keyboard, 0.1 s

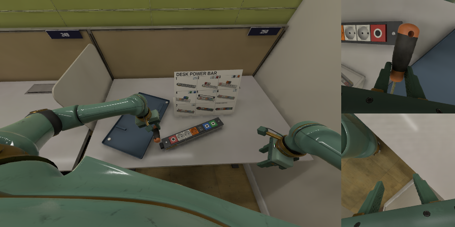R 386 501 129, -1 100 0, 52 0 86, 58. L -82 558 300, 29 96 -2, -94 28 -18, 27. Base. Head 16 54. Camera 1424, 0 81 58, 100 0 0

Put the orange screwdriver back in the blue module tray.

L> a14 f8 w3 i1 e6 j3 x27
